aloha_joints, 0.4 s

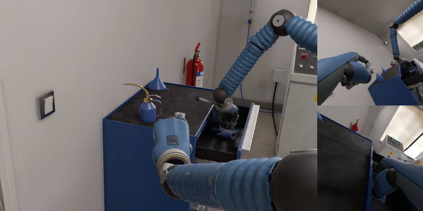R joints 116 27 2 89 93 53 -28, 635 -673 34, 6 -11 -99, -20 -98 10, 47, tips 30 70 195, 37 143 200, 7 143 200, -22 145 194. L joints 107 49 47 105 -114 31 23, 687 67 292, 32 -70 -64, -27 58 -77, 0, tips 56 -124 151, 50 -175 193, 10 -64 104, -18 -60 95. Torso joints 332. Camera 411 1042 840, 30 -88 -37, -94 -33 4
[1.873, 0.854, 0.828, 1.841, -1.991, 0.545, 0.408, 0.00, 0.056, -0.124, 0.151, 0.050, -0.175, 0.193, 0.010, -0.064, 0.104, -0.018, -0.060, 0.095, 2.026, 0.475, 0.036, 1.555, 1.622, 0.926, -0.491, 0.30, 0.030, 0.070, 0.195, 0.037, 0.143, 0.200, 0.007, 0.143, 0.200, -0.022, 0.145, 0.194, 0.332]

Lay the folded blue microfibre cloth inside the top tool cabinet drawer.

[1.873, 0.855, 0.828, 1.842, -1.991, 0.545, 0.407, 0.00, 0.056, -0.124, 0.151, 0.051, -0.175, 0.194, 0.010, -0.064, 0.103, -0.018, -0.061, 0.095, 2.061, 0.481, 0.031, 1.575, 1.626, 0.935, -0.505, 0.32, 0.029, 0.068, 0.196, 0.037, 0.144, 0.200, 0.007, 0.143, 0.199, -0.022, 0.145, 0.194, 0.332]
